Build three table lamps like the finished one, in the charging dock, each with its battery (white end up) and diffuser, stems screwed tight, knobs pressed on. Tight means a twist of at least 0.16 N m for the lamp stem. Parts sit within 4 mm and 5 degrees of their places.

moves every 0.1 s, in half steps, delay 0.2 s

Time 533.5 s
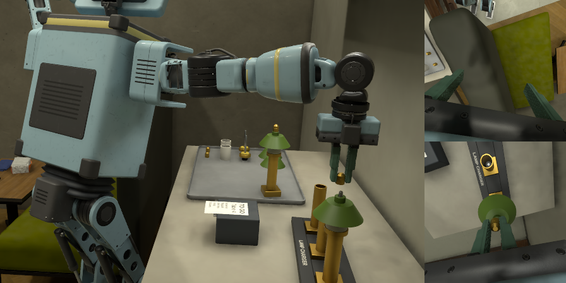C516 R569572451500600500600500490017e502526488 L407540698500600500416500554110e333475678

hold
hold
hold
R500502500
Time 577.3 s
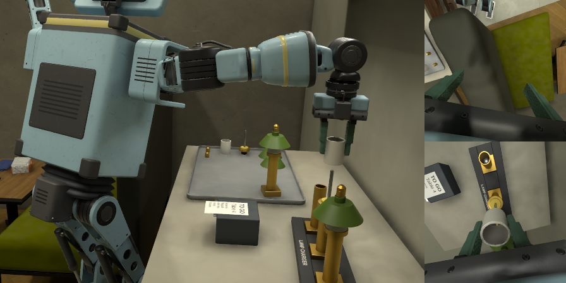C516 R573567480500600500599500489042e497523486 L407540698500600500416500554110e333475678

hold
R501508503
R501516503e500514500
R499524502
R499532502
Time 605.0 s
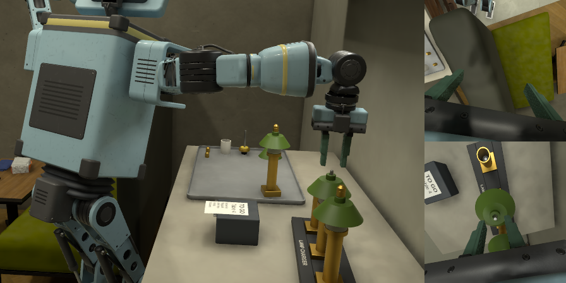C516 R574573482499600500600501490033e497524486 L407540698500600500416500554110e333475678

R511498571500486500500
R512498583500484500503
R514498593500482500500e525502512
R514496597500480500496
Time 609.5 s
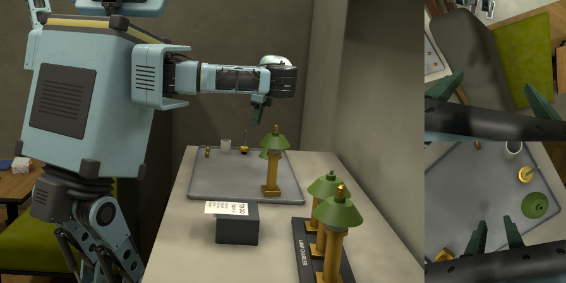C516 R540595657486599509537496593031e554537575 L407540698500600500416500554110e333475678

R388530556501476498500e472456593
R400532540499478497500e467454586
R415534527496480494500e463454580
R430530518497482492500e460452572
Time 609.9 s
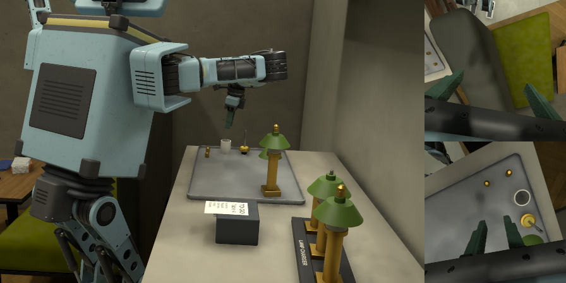C516 R516603669486599506519497598031e548529595 L407540698500600500416500554110e333475678

R446530508495486491500e458456562
R461526504498490490500e459458551
R475520502499492488500e460458543
R484522497496494489500e465468537
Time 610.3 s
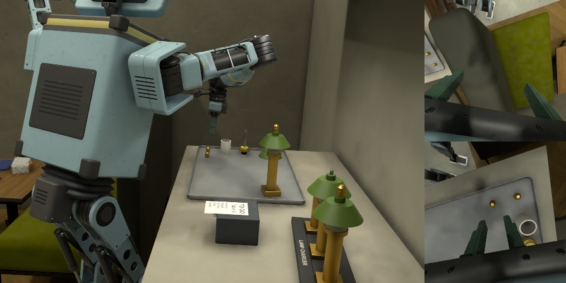C516 R504609672492600502508498600031e539519609 L407540698500600500416500554110e333475678

R490514498497494492500e469472528
R496508498499496493500e476478520
R499506497
Re492494507
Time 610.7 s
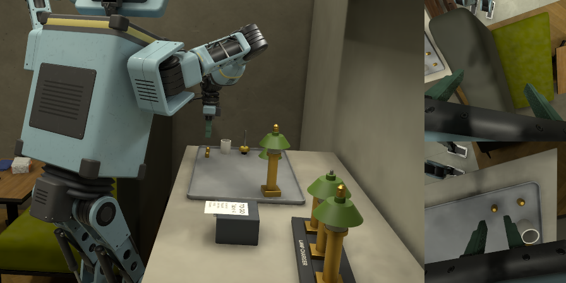C516 R501612671499600500504500600031e532513616 L407540698500600500416500554110e333475678

hold
hold
hold
hold
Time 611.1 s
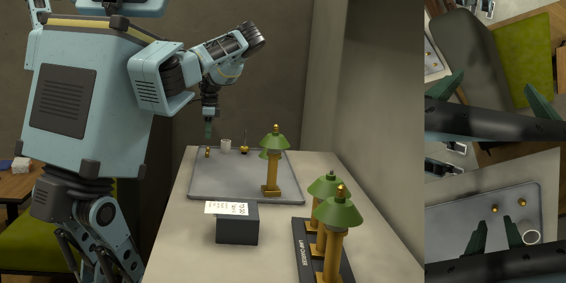C516 R501613671500600500504500600031e531512616 L407540698500600500416500554110e333475678

R500508500
R500516500501500498503e505520503
R500528500e513536501
R503534499e515544500
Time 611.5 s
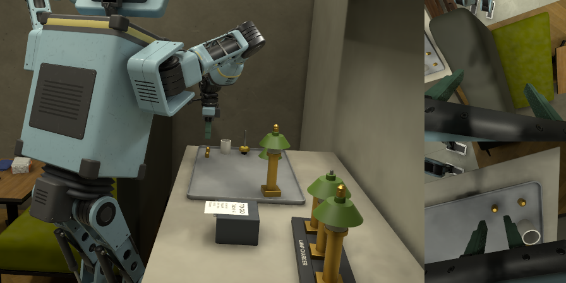C516 R501614671500600500504500600032e532514617 L407540698500600500416500554110e333475678

R503540497500500500495e516550499
R501538498e514548498
R499538497
R501534498e506536501
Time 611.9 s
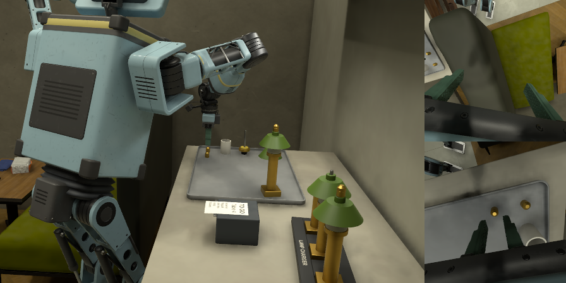C516 R502622671500600500504500600029e535523616 L407540698500600500416500554110e333475678

R500520500
R500514500e505524498
R500508500
hold
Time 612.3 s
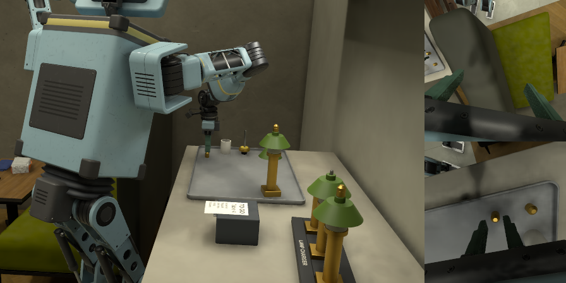C516 R502627671500600501504499600029e536529616 L407540698500600500416500554110e333475678

hold
hold
hold
R500504500
R500508500
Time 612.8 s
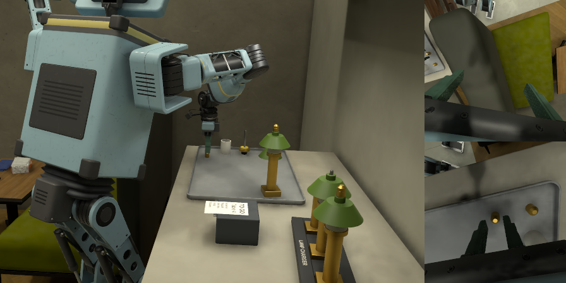C516 R502628671500600501504499600029e536530616 L407540698500600500416500554110e333475678

R500510500
R499510502
R499510502
R499510502
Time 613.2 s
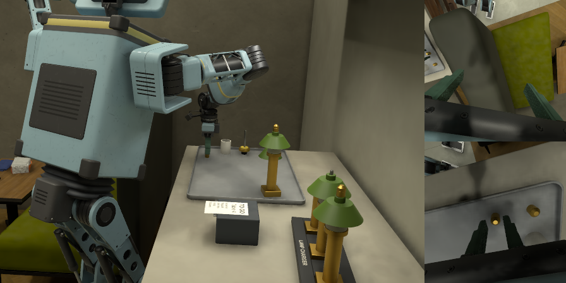C516 R502630671500600500504500600029e536531617 L407540698500600500416500554110e333475678

R497510501498498499500
R498510499
R498512499
R501510498
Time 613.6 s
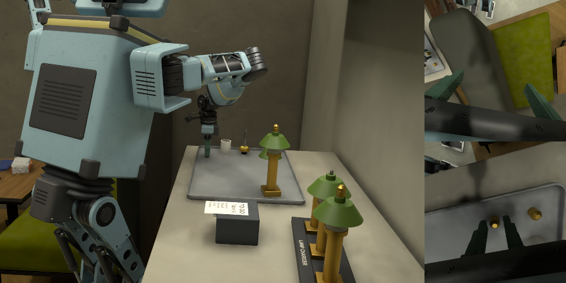C516 R501632671501600500503500600029e535533618 L407540698500600500416500554110e333475678

R500506500
R500502500
hold
hold
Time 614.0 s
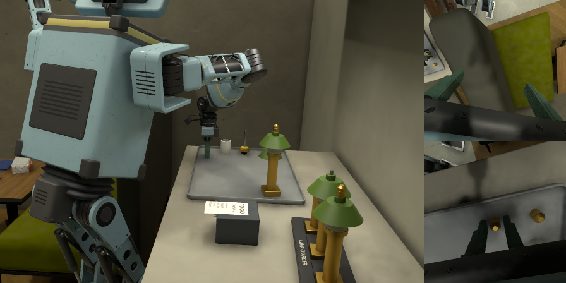C516 R501634671501600500503500600029e535534618 L407540698500600500416500554110e333475678

R500500500499500502471
hold
hold
hold
hold
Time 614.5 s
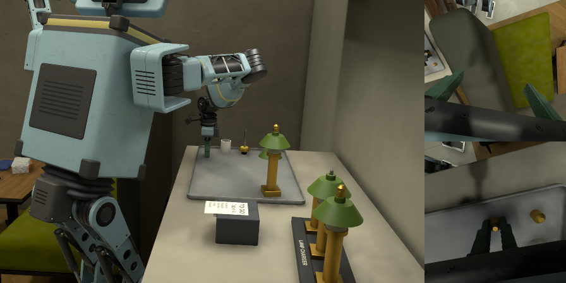C516 R501634671500600499503501600017e535534618 L407540698500600500416500554110e333475678

hold
R500486500500504500500
R500472500500506500500
R500454500501508498500
R498442499500510500500
R500424500500514500500
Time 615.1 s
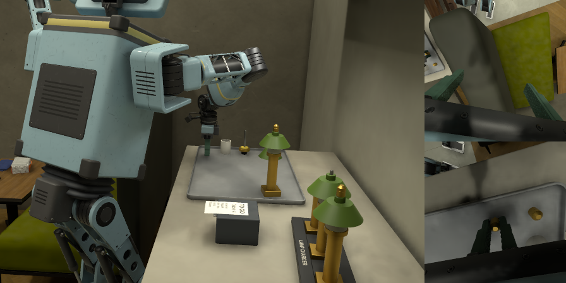C516 R501630671500600500506500600017e536531617 L407540698500600500416500554110e333475678

R503414499500516500500
R509406495500518500500e507442470
R516406485500518500500
R529412471500518500500
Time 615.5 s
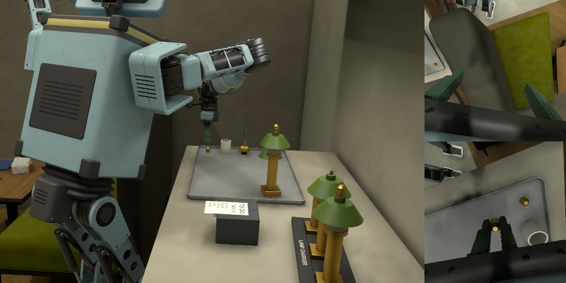C516 R502613671500600500517500599017e538520611 L407540698500600500416500554110e333475678

R544426457497518501500
R559442448499520502500
R567462441500520500500e531482415
R572476434498518499500
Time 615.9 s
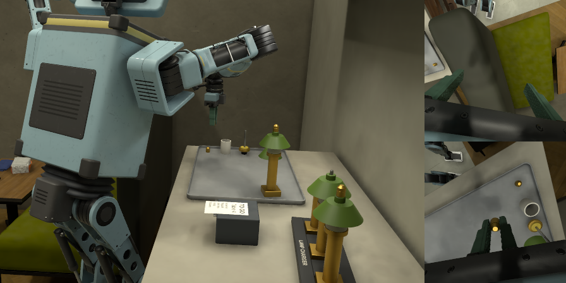C516 R509595664500600500530500595017e543512597 L407540698500600500416500554110e333475678

R575480433498518499500
R576482432500518500500e528524403
R578480432500518500500
R579482431500520500500
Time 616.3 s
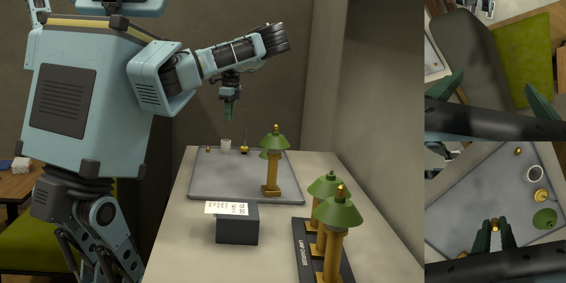C516 R525589650500600500544500590017e550513577 L407540698500600500416500554110e333475678

R576482432498520499500e508532411
R573484433498518499500
R574486431498518499500
R576482432500518500500
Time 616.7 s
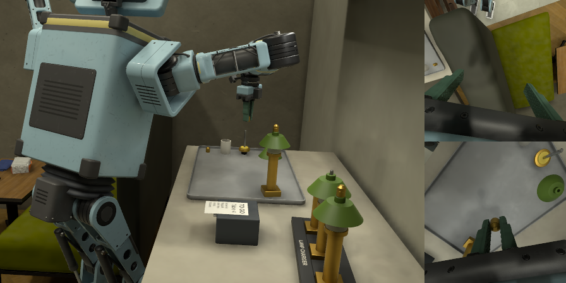C516 R542585635500600500556500583017e552520557 L407540698500600500416500554110e333475678

R578480432500520500500
R576482432500520500500
R571484432498518499500
R567484427499518497500
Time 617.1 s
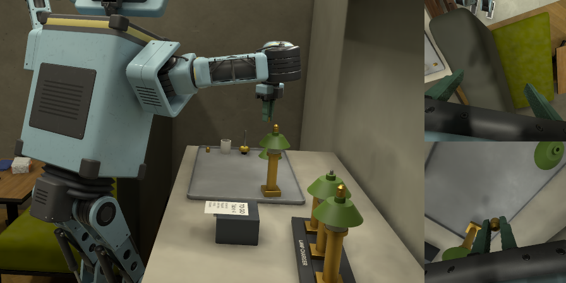C516 R558581620499600501567500574017e550527541 L407540698500600500416500554110e333475678

R562484423499518497500
R558488419500520500500
R552488416500520500500
R545490408498518499500
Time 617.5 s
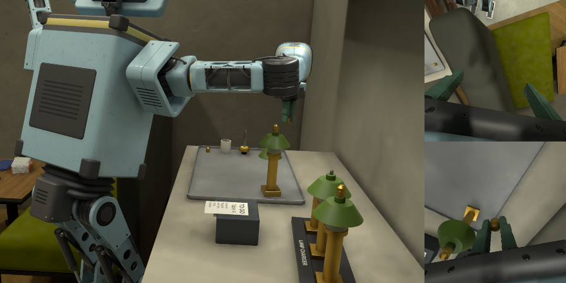C516 R572578604500600501577500564017e547533530 L407540698500600500416500554110e333475678

R535488401498518499500
R523490398500518500500
R515492397500520500500
R506494397498520499500e460528448
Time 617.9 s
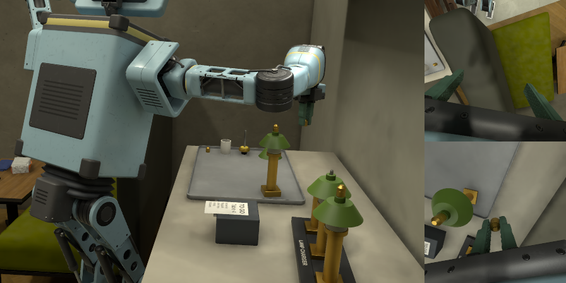C516 R581576584500600501585499553017e540542518 L407540698500600500416500554110e333475678

R499494398497518501500e456514447
R494494398497518501500e451502444 Le500498500
R492496399500518500500e446492446
R492494399500518500500e442482444
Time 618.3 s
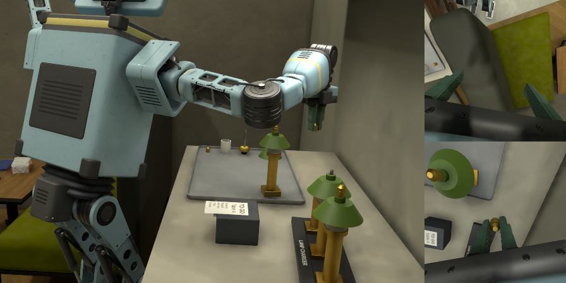C516 R582574561500600501592500540017e531546507 L407540698500600500416500554110e333475678

R491494396500520500500e440472448
R490494398500520500500e440462453
R489498400500518500500e440456459
R487496399500518500500e437446464
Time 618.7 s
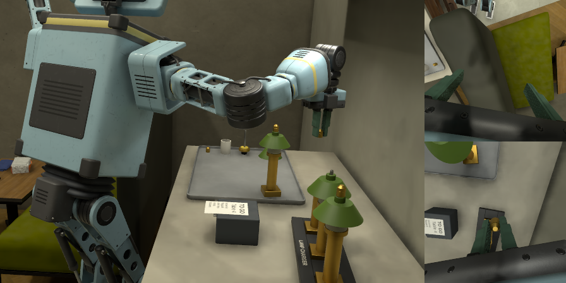C516 R580573539500600501597500526017e518540496 L407540698500600500416500554110e333475678

R485496398498518499500e439444470
R486494397498520499500
R487496395500520500500
R485500398500518500500
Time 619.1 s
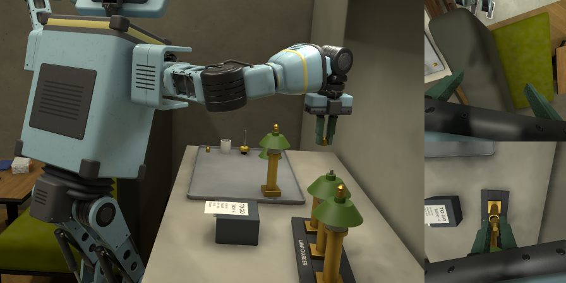C516 R578572517500600500599500513017e505530489 L407540698500600500416500554110e333475678

R485500400500518500500
R486502412500516500500e475502493
R489502424498514499500
R491502439498512499500
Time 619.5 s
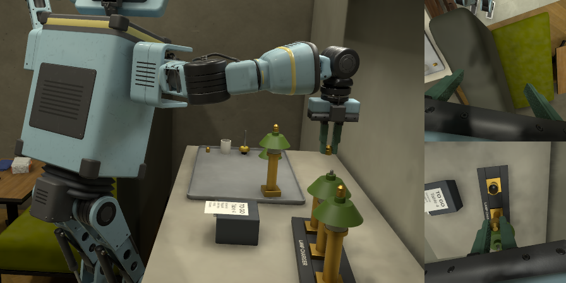C516 R575572495500600501600500499017e498529486 L407540698500600500416500554110e333475678

R493500448500510500500
R495500463500508500500
R497502474
R498502486
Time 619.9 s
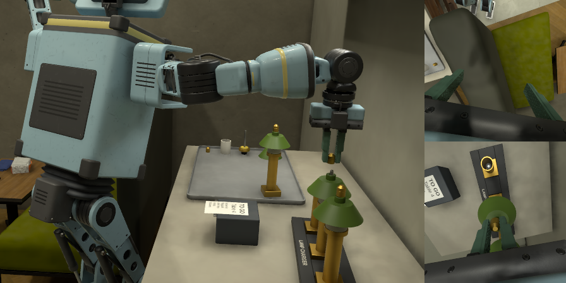C516 R573573482500600501600500490017e496529486 L407540698500600500416500554110e333476678

hold
hold
R500500500500502500500
hold
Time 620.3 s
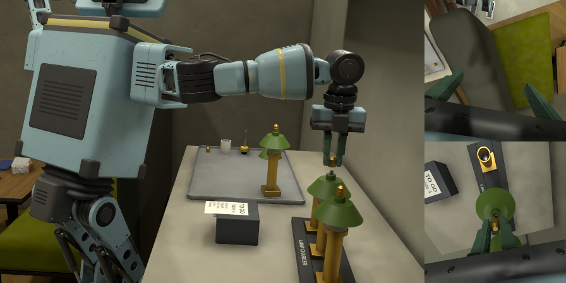C516 R573573480501600501599499489017e496529486 L407540698500600500416500554110e333476678

hold
hold
R501502503
R503504503499500502500
R502506505
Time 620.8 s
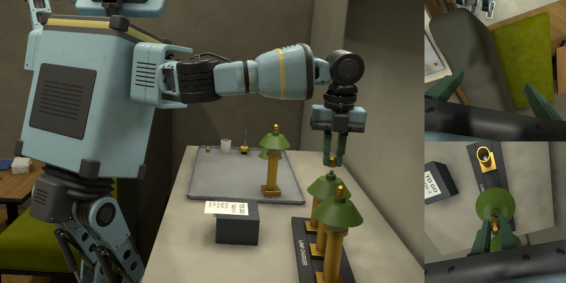C516 R573573480501600501599499488017e496529486 L407540698500600500416500554110e333476678

R500506504
R501506503
R501506503
R501504503
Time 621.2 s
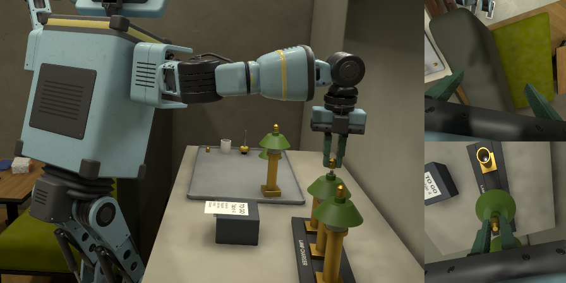C516 R573574481500600500599500488017e497529486 L407540698500600500416500554110e333476678

Re503508499
hold
hold
hold
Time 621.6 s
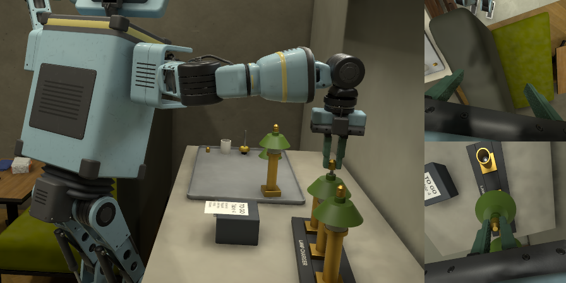C516 R573575481500600501599500488017e497530486 L407540698500600500416500554110e333475678

R503500499
R503500497
R503502499
R500504500
R500504500
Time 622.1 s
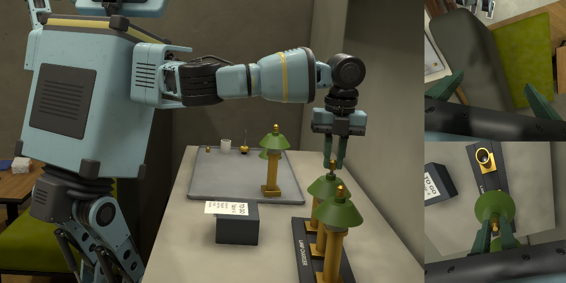C516 R574575481500600501599500488017e497530486 L407540698500600500416500554110e333475678

R500504500
R500504500
hold
R500504500
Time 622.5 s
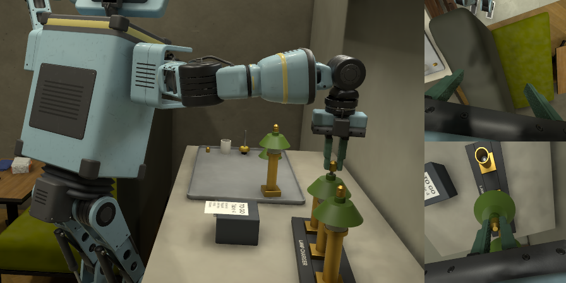C516 R574576481500600500599500488017e497531486 L407540698500600500416500554110e333475678

hold
R500502500
R500502500
R500504500
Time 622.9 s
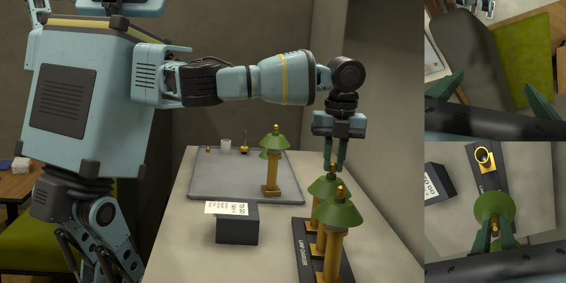C516 R574576481500600500599500488017e497531486 L407540698500600500416500554110e333475678

R500504500
R500504500
hold
R500502500
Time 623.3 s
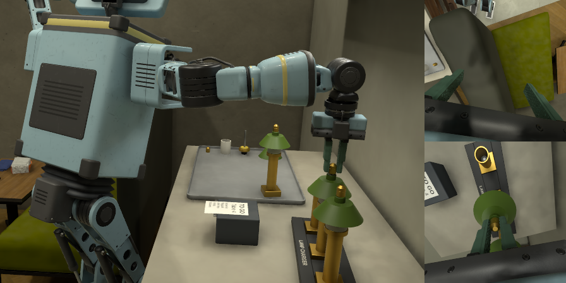C516 R574577481500600500599500488017e497531486 L407540698500600500416500554110e333475678

R500502500
R500504500
hold
R500504500
hold
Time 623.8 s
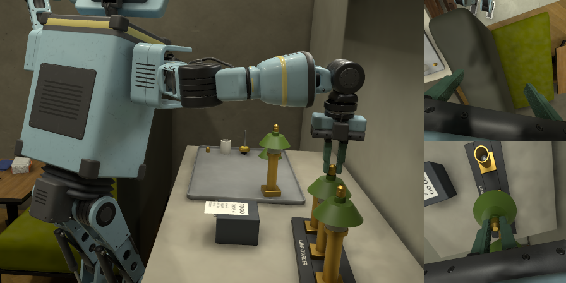C516 R573578481500600500599500488017e497531486 L407540698500600500416500554110e333475678

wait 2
R502500501
R502498501
R500496500
R500494500
R500492500
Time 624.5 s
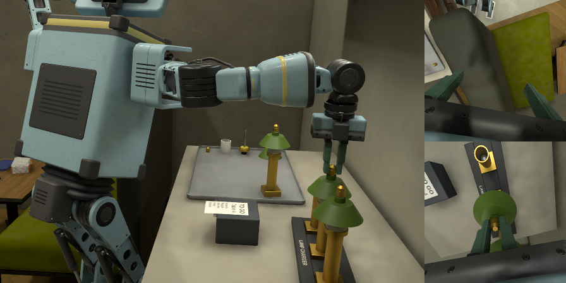C516 R574578481500600500599500488017e497531486 L407540698500600500416500554110e333475678

R500492500
R500496500
hold
hold
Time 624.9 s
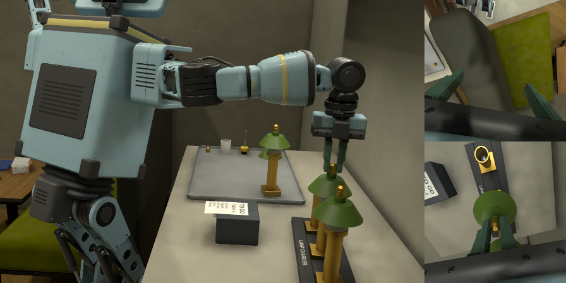C516 R574577480500600500599500488017e497531486 L407540698500600500416500554110e333475678

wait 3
R500502500
R500504500
R499504502
R501502503
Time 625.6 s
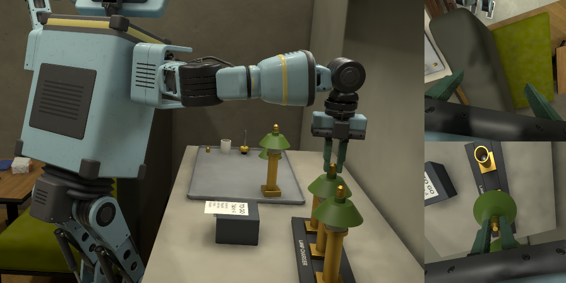C516 R574577480500600500599500488017e497531486 L407540698500600500416500554110e333475678

R502504501
R502504501
R500506500
hold
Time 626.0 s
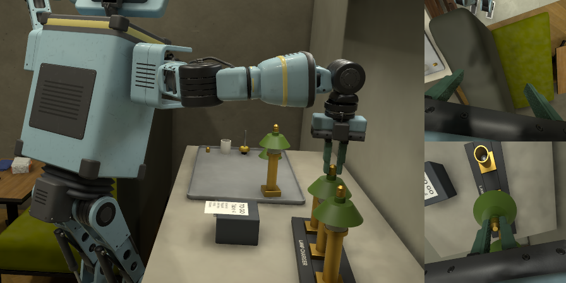C516 R574578481500600500599500488017e497531486 L407540698500600500416500554110e333475678

R502500501
hold
hold
hold
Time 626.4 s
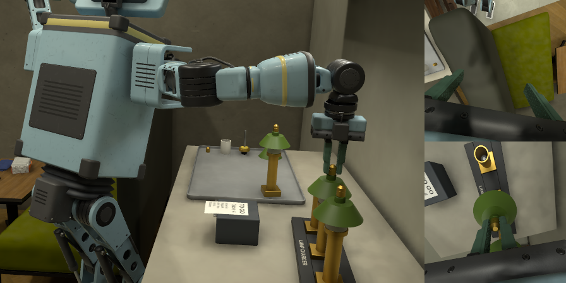C516 R574578481500600500599500488017e497531486 L407540698500600500416500554110e333475678

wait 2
R502500501500500500515
R502500501500500500513
R500500500
hold
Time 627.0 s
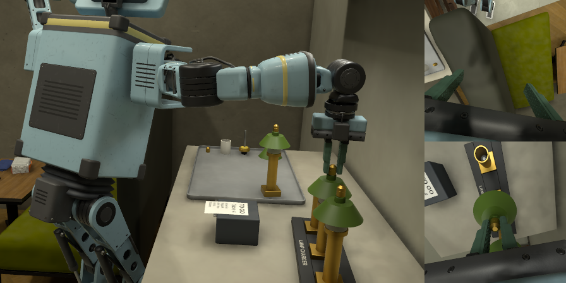C516 R574578481499600500599501489030e498531486 L407540698500600500416500554110e333475678

hold
hold
R498488499
R497474501
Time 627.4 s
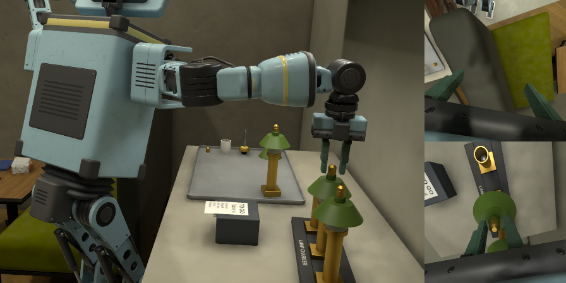C516 R574578481500600500599500488030e497531486 L407540698500600500416500554110e333475678

R498458508
R501452521500498500500
R508466550500490500500
R511486580500482500503e515498505
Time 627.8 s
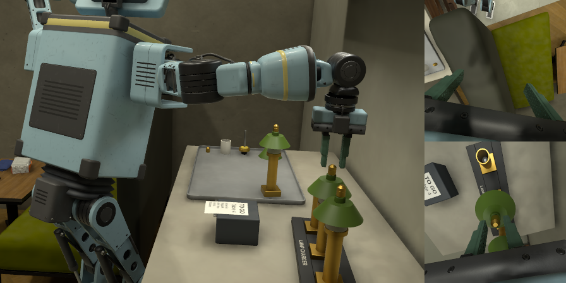C516 R573571482500600500599500488030e498527486 L407540698500600500416500554110e333475678

R514498599500480500500
R512504603500478500495
R511506604500478500500e530506512
R510506606500478500500
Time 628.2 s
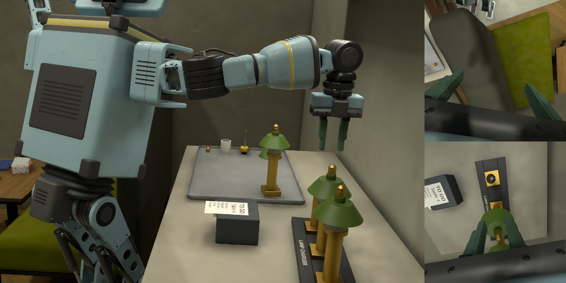C516 R576568499500600500600500501033e501527488 L407540698500600500416500554110e333475678

R510508606500478500500
R511510604502478501500e545506521
R511510604502478501500
R510508606500478500500
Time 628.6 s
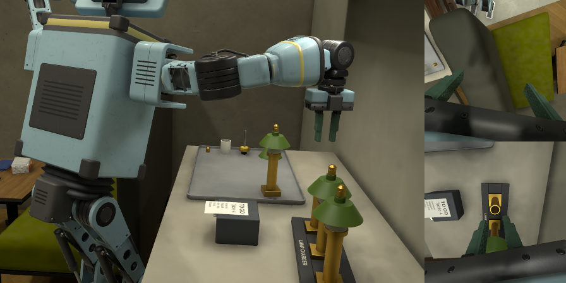C516 R578570522500600499598500518028e510528491 L407540698500600500416500554110e333475678

R508506607500478500503e556510535
R508506605500478500500
R510506606502478501497
R510508606502478501500
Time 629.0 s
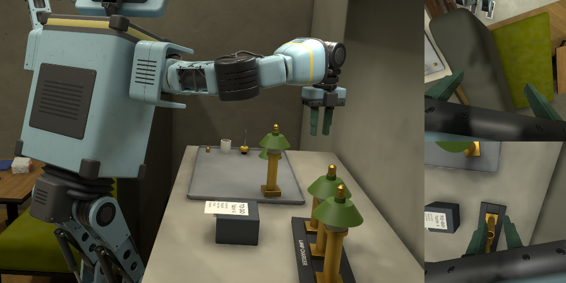C516 R580571545500600499594500534031e522529499 L407540698500600500416500554110e333475678

R507508605500478500500
R505506604501478498500
R506504602501478498500
R506504596500478500500
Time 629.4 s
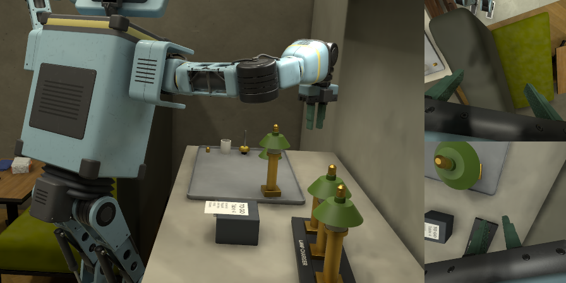C516 R581573568500600499587501549026e535532511 L407540698500600500416500554110e333475678

R505506588500480500500
R504508577500484500503
R504506563500486500500
R502504552500490500495
